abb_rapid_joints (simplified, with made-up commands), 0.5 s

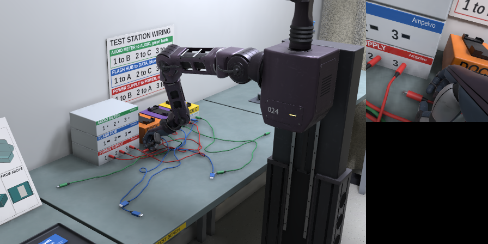R joints -6 89 -106 88 -39 -55 -115, 39 -612 853, 45 -6 -89, -14 -99 0, 9, tips 15 24 91, 15 54 92, 5 37 62, -8 33 56, -18 33 50. Torso joints 772. Base. Camera 1269 555 1642, -72 -58 -37, -63 78 1
MoveAbsJ [-5.7,88.8,-105.9,88.2,-38.7,-55.4,-115.0], v10, fine, tool0;
g_MoveTo 8.5;
Set_thumb [14.6,24.4,91.1];
Set_index [14.8,54.0,92.0];
Set_middle [4.8,36.9,62.0];
Set_ring [-8.1,33.4,55.7];
Set_little [-17.8,32.9,50.1];
Set_torso [772.5];
Set_base [0.0,0.0,0.0];

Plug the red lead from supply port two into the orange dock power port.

MoveAbsJ [-5.6,87.6,-105.7,86.7,-38.4,-54.9,-115.0], v20, fine, tool0;
g_MoveTo 4.0;
Set_thumb [13.9,29.4,90.7];
Set_index [14.8,49.0,91.7];
Set_middle [4.7,37.0,62.2];
Set_ring [-8.2,33.4,55.0];
Set_little [-17.7,32.9,50.2];
Set_base [0.0,-0.1,0.0];
